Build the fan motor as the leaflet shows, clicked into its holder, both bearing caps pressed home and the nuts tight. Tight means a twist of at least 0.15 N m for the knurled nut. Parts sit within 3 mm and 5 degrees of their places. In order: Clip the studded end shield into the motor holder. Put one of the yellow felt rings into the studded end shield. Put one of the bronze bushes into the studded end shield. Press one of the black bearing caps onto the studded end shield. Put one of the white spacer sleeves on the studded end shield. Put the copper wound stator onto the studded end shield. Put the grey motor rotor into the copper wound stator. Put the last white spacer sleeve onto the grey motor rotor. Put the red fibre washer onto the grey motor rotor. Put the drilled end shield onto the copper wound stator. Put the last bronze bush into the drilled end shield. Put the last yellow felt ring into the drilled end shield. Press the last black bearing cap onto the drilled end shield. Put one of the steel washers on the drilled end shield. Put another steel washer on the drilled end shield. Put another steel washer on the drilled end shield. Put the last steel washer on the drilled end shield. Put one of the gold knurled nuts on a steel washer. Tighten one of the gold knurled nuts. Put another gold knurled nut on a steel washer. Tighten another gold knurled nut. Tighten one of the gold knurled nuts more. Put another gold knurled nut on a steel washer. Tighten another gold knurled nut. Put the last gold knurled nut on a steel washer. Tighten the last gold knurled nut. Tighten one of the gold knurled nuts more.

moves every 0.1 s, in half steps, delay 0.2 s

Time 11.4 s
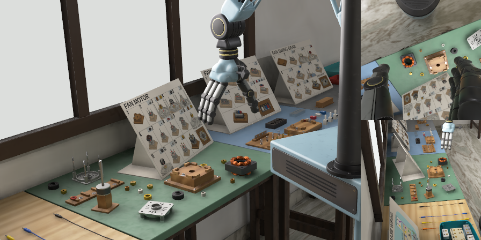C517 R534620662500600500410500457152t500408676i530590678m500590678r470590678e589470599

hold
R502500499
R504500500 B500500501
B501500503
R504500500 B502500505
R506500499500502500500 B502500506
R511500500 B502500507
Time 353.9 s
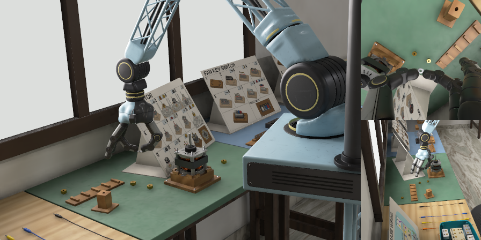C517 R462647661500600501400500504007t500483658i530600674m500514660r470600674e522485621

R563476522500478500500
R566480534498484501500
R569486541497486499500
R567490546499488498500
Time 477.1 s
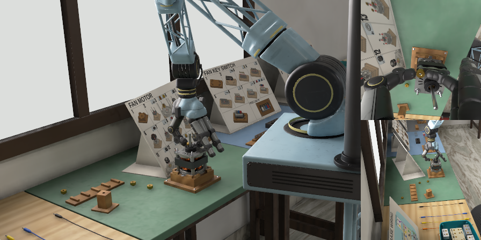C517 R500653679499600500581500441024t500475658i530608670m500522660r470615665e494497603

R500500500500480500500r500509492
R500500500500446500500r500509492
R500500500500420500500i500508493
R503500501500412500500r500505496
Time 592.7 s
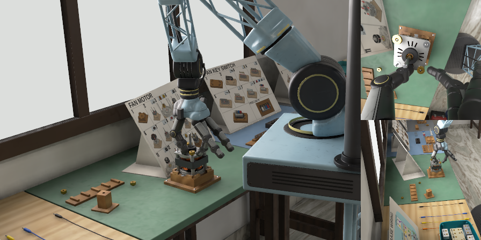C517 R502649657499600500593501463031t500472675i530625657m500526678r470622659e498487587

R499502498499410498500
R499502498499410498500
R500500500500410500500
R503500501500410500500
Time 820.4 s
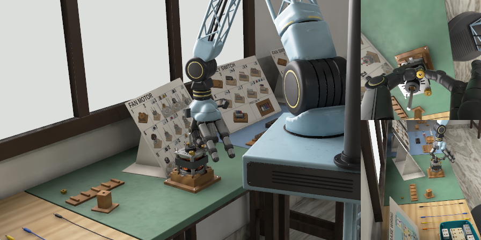C517 R512653669499600500547501412015t500478657i530617663m500517659r470617663e558482637

R500498500500578500500i500492505r500492505
R500500500500580500500i500492505r500492505
R500500500500580500500i500492505r500492505
R500498500499574498500i500492505m500491496r500492505
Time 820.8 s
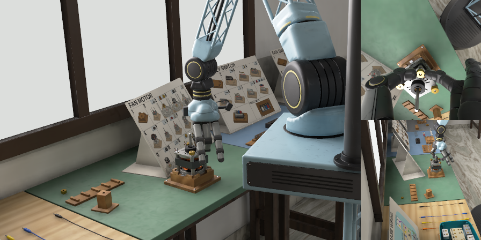C517 R512653669499600501503501400015t500479657i530608670m500517659r470609669e552481633

R500498500499546498500i500493504r500492505
R502500499500516500500
hold
hold
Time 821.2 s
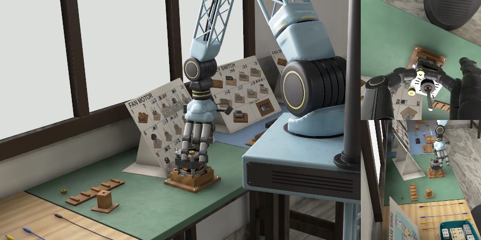C517 R512653669500600500460500408014t500479657i530599675m500517660r470600675e547480631

Rt500504498m500493497r500500499
Rt500501499m500498499r500501500
Rt500499500m500501500r500501500
hold
Rt500499500
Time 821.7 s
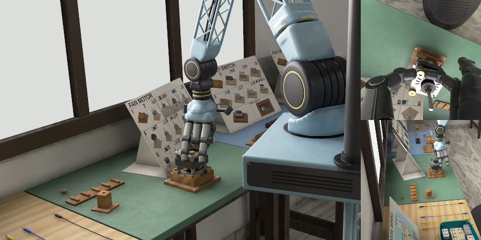C517 R512653669500600500460500408016t500479658i530598675m500517660r470599675e547480631

Rt500499500m500501500
Rt500497500m500503500
Rt500496500m500504500
Ri500502499r500501499
Rt500499500i500514492r500511493
R500500500500494500500i500516490r500518489
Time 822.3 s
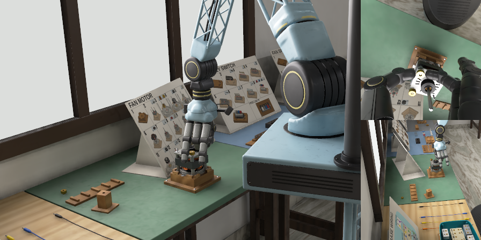C517 R512653669500600500460500408023t500475658i530598675m500522660r470599676e547480631

R500500500500466500500i500514491r500519487e509502505
R500498500500438500500i500512491r500513490e521504512
R497498499500424500500i500510491r500509492e532504518
R500500500500420500500i500506495r500506495e534506522
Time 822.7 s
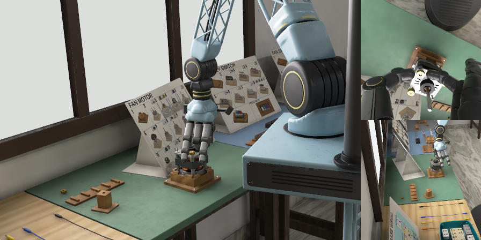C517 R512653669500600500477500403025t500474657i530615665m500523660r470617664e550480632

R500502500500420500500i500505496e534508522
R500500500500426500500e533508520
R500500500498454501500i500503497e523506512
Ri500503497e508502503
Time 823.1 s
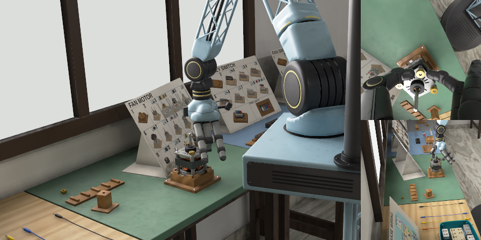C517 R512653669500600500536500407025t500474657i530622660m500523660r470625657e557482636

hold
Ri500504496
Rt500502500i500503497m500498500
Rt500505500m500495500
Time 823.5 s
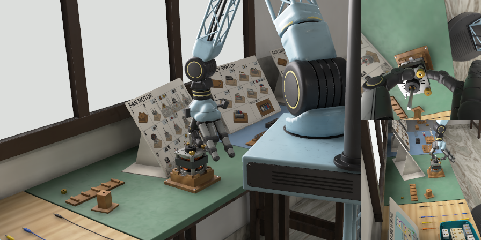C517 R512653669500600500548500412025t500474657i530622660m500523660r470625657e558482637

hold
Rt500504500m500495500
Rt500498500m500498500
Rt500500499i500503497m500497498
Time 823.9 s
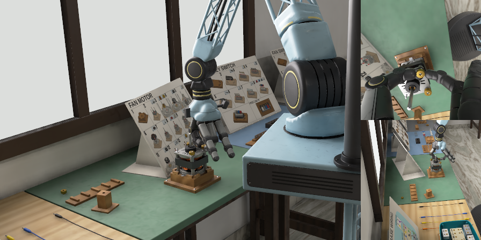C517 R512653669500600500547500412017t500478658i530621660m500518661r470625657e558482637

Rt500503498i500499500m500493496r500496504
Rt500505497i500495504m500491495r500491507
R500500500500504500500t500505498i500494505r500491507
R500500500500532500500t500505498i500495504m500491496r500492506
R500500500500564500500i500496503r500492505
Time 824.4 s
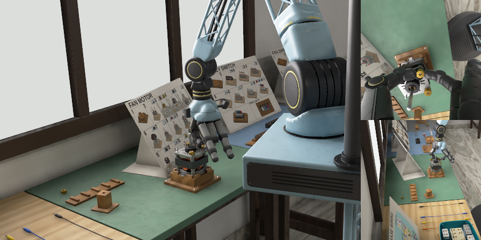C517 R512653669500600500546500411015t500478657i530613667m500517659r470617664e558482637

R500500500500578500500t500505498r500492505
R503500501500580500500i500497502r500492505
R503500501500580500500r500492505
R500498500499574498500r500492505
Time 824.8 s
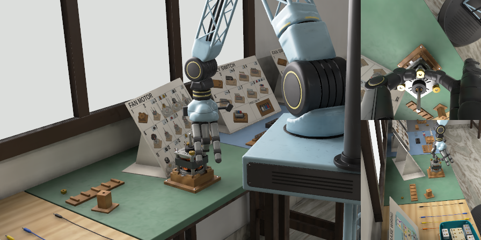C517 R512653669499600500495500400015t500479657i530609669m500517659r470607670e552481633

R502498499499546498500i500499500r500492504
R502500499502516499500
Ri500497501r500496502
Ri500494503r500497501
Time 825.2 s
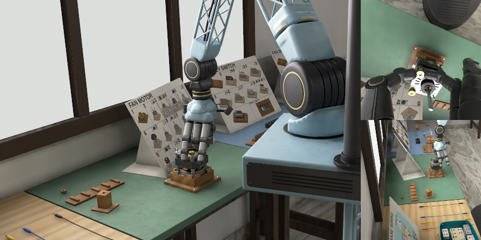C517 R512653669500600500460500408015t500479657i530607671m500517659r470598675e547480630

Rt500504498i500496503m500493497r500498501
Rt500501499i500501500m500498499r500501500
Rt500499500i500504498m500501500r500502499
hold
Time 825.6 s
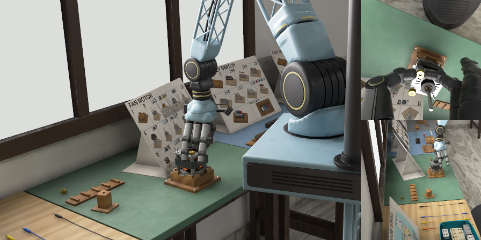C517 R512653669500600501460501408016t500478657i530605672m500518660r470597676e547480630

Rt500499500
Rt500499500m500501500
Rt500497500m500503500
Rt500496500m500504500
Rm500502500
Rt500499500i500509494m500502500r500513493
R500500500500494500500i500511492r500517490
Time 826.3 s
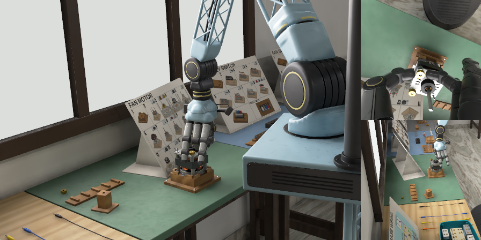C517 R512653669500600501460501408024t500474657i530606671m500522660r470597675e547480630

R500500500500466500500t500501501i500509493r500516490
R500500500500436500500i500505496r500514490
R501500502500422500500r500511491
R501500502500420500500i500506495r500508494
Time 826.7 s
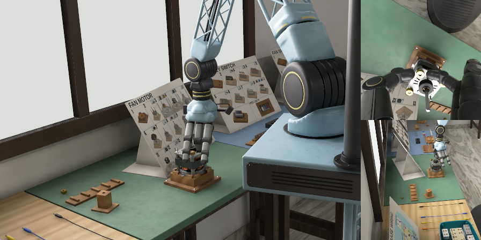C517 R512653669500600501484501401025t500474658i530614666m500523660r470616664e550480632

R500500500500422500500i500505496
R500500500498428501500i500505496r500502498
R500500500498454501500i500505496
R500500500500484500500i500505496
